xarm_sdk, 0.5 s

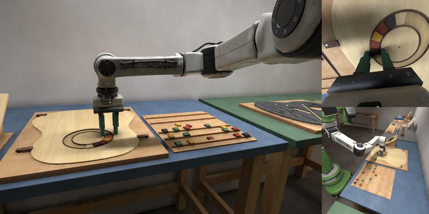R 829 189 22, 0 -1 -100, 7 100 -1, 33. Base. Camera 167 315 295, 87 -42 -27, -43 -90 4
arm.set_servo_cartesian([829.3, 188.6, 21.7, -179.4, -0.1, 175.8])
arm.set_gripper_position(302)
base.move(0.0, 0.0, 0.0)

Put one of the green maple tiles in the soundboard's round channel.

arm.set_servo_cartesian([817.2, 150.5, 50.5, -179.4, -0.1, 176.7])
arm.set_gripper_position(304)
